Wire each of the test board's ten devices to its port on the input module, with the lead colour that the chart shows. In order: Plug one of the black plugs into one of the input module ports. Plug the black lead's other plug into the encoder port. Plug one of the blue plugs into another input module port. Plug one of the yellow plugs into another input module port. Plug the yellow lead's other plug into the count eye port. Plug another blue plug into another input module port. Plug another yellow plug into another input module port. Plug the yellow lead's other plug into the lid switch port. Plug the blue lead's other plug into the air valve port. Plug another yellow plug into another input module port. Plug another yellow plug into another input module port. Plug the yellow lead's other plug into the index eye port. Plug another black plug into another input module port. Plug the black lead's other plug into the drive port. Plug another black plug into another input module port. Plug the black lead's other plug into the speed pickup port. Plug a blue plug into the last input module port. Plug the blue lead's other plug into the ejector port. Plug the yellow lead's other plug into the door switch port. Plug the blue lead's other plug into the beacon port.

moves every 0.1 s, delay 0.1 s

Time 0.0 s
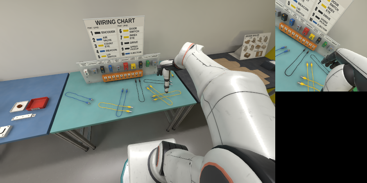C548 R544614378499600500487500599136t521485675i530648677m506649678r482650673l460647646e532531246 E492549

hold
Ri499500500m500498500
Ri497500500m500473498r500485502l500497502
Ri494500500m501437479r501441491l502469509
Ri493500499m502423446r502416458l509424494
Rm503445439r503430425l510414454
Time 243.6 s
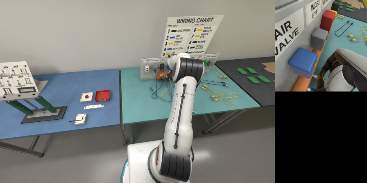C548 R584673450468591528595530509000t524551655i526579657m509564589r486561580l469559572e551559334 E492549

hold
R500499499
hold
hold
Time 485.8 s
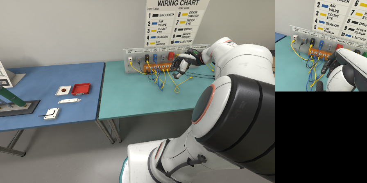C548 R556607385462592500500500600012t524542654i524591657m509561605r486557594l470555585e532529265 E492549

B502491500
B504483499
B507476499
B509469499
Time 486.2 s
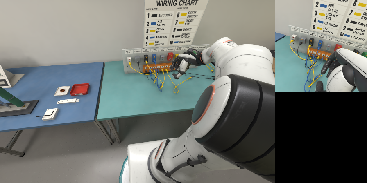C549 R563608385462593500500500600012t524542654i524591657m509561605r486557594l470555585e541530265 E492549

B511462499
B512456499
B514450499
B515445498
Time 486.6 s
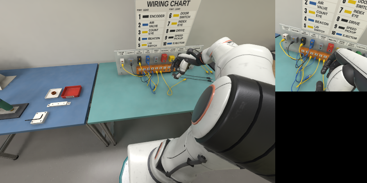C549 R560609381462593500500500600012t524542654i524591657m509561605r486557594l470555585e539531262 E492549

R501500500 B516442498
B517437498
B518435498
B519433498
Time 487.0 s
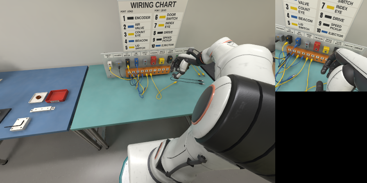C548 R557606387462593500500500600012t524542654i524591657m509561605r486557594l470555585e533527267 E492549

B519433498
B518432498
B518432498
B518435498
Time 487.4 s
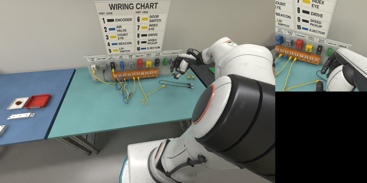C549 R565609389462592500499500600012t524542654i524591657m509561605r486557594l470555585e545530270 E492549

B518437498
B516440499
B515445499
B514450498
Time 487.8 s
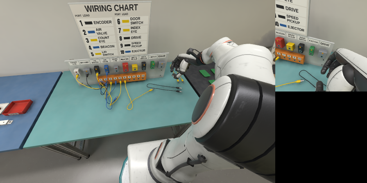C548 R565606387462592500500500600012t524542654i524591657m509561605r486557594l470555585e543528269 E492549

B513454498
B511461499
B509467499
B507474499
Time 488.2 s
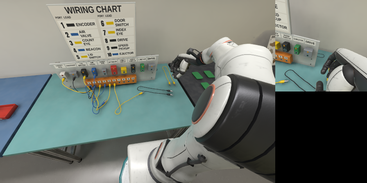C549 R562608385462592500500500600012t524542654i524591657m509561605r486557594l470555585e539530266 E492549

B505481500
B503489500
hold
hold
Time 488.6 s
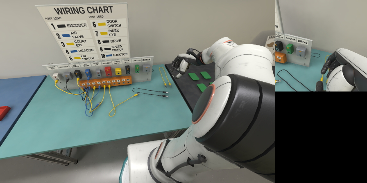C548 R557608387462592500500500600012t524542654i524591657m509561605r486557594l470555585e532530267 E492549

hold
hold
R500500500500499500500
R500502502500496500500
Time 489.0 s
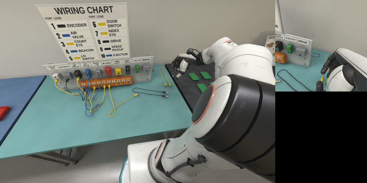C548 R557608387462592500500500600012t524542654i524591657m509561605r486557594l470555585e532530267 E492549

R501505505500493500500
R501508508500489500500
R501509510500485500500
R502510511500484501500
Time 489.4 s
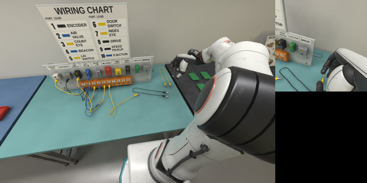C548 R557610389463593496489500599012t524542654i524591657m509561605r486557594l470555585e536530273 E492549

R503510512500484501500
R503511511500484500500
R502511510500485500500
R501510510500484501500
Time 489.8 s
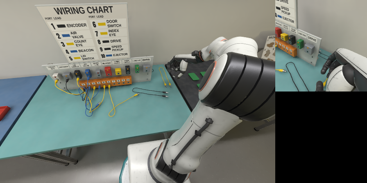C548 R558616394466593485462500592012t524542654i524591657m509561605r486557594l470555585e546534290 E492549

R501509510500484501500
R501510510500484500500
R500511509500485500500
R500512509500485500500
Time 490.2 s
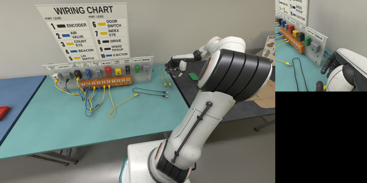C548 R559620398470593477440500580012t524543654i524591657m509561605r486557594l470555585e552539303 E492549

R501512510500484500500
R501511510500484501500
R501511510500485501500
R501510510500485500500
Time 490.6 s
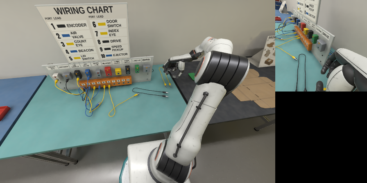C548 R559625402475593471424500565012t524543654i524591657m509561605r486557594l470555585e556545312 E492549

R500510510499484500500
R500513510499484500500
R500517509500484500500
R499520508500484500500
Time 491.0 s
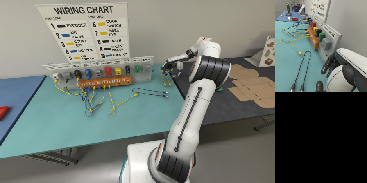C548 R560631406483593466411500545012t524543654i524591657m509561605r486557594l470555585e560556325 E492549

R498523509500484500500
R498524509499484500500
R498523509499484500500
R499523508500484500500
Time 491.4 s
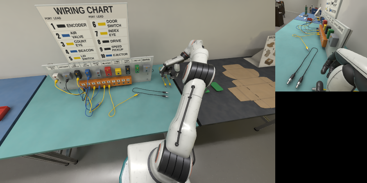C548 R560642411493592463402500518012t524543654i524591657m509561605r486557594l470555585e561573339 E492549

R499522507500485499500
R499518505500488499500
R498513503500491500500
hold
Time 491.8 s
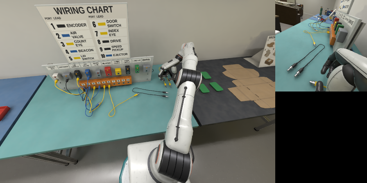C549 R560652410501593462400500498012t524543654i524591657m509561605r486557594l470555585e560586342 E492549

R499501500
R500499499
hold
hold
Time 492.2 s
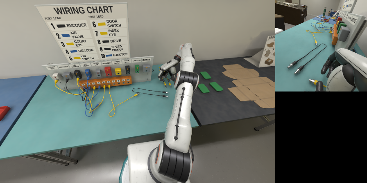C549 R560653411502593462400500495012t524543654i524591657m509561605r486557594l470555585e560589343 E492549

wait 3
R499498498
hold
R500499499
hold
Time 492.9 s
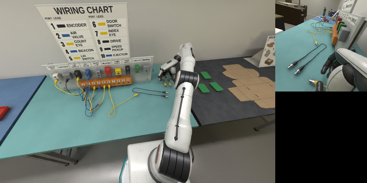C549 R560653411502593462400500495012t524543654i524591657m509561605r486557594l470555585e560589343 E492549

R500501499
R499502498
R499503497
R499504497
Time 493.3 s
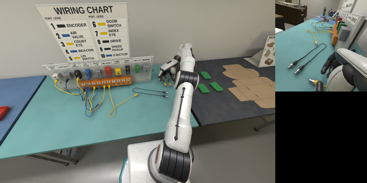C549 R560654411502593462400500495012t524543654i524591657m509561605r486557594l470555585e560588343 E492549

R499504498500500500500
R499505498
R499505498
R499504498
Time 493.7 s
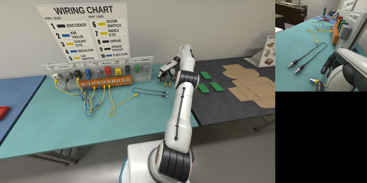C549 R560656410502592462400500495012t524543654i524591657m509561605r486557594l470555585e560588343 E492549

R499504498
R499504498
R499504499500500499500
R499504499
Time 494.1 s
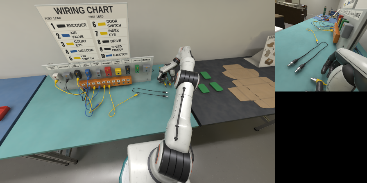C549 R559659410502592462400500495012t524543654i524591657m509561605r486557594l470555585e560588343 E492549

R498505498
R498505498
R497503499
R496502499
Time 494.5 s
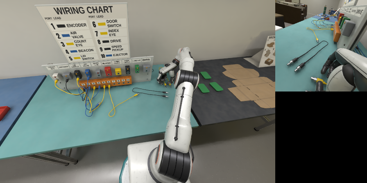C549 R559661409503592462400501495012t524543654i524591657m509561605r486557594l470555585e559587343 E492549

R495502499500502500500
R494501499500505500500
R495501499501507500500
R495501498501509501500
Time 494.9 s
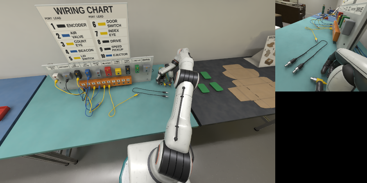C549 R556662409501592461400501500012t525543654i524591657m509561605r486557594l470555585e559584342 E492549

R495502498501510501500
R496503499501508501500
R497503499500505501500
R498503498t499500501
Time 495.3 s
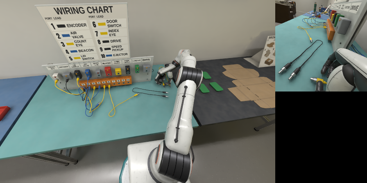C548 R554661413497592462401501512012t525543654i524591657m509561605r486557594l470555585e558578343 E492549

R501500498500499500500t499500501
R503500498501499501500
R502500499
hold
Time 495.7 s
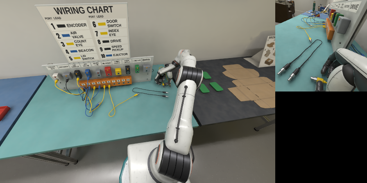C548 R554661413496592462401501513011t525544655i524591657m509561605r486557594l470555585e558578343 E492549

hold
Rt499499500
hold
R500501498
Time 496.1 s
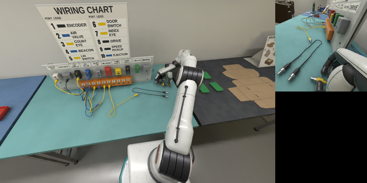C548 R554661413496592462401501513011t525544655i524591657m509561605r486557594l470555585e558578343 E492549

R500502498
R500502498t499498500
R500499499500500500500
R500500499
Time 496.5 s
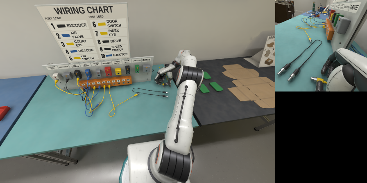C548 R554661413497592462401502513013t524542655i524591657m509561605r486557594l470555585e558577343 E492549

hold
hold
hold
Rt499500500
R501501498500500501500
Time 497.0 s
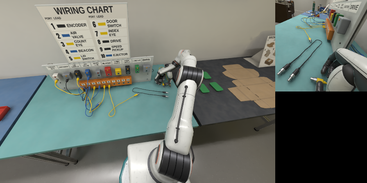C548 R554661413497592462401502513013t524542655i524591657m509561605r486557594l470555585e558577342 E492549

hold
R500501498
R498500498
R497500498500499501500t500500501
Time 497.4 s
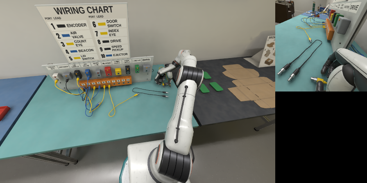C548 R554661413496592462401502513012t524543654i524591657m509561605r486557594l470555585e558577342 E492549

R497500498
R497500499500499502500
R497500499
R497500499500499501500t501500500
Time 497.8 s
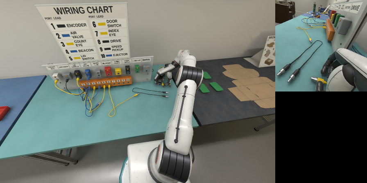C548 R553661413495592462401500511012t524543655i524591657m509561605r486557594l470555585e558578343 E492549

Rt501500499
hold
hold
hold
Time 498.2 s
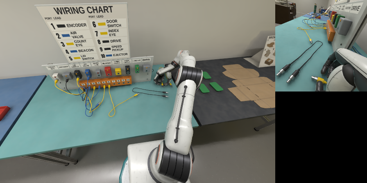C549 R552663409496592462400499510012t525543655i524591657m509561605r486557594l470555585e558579339 E492549

hold
hold
hold
hold
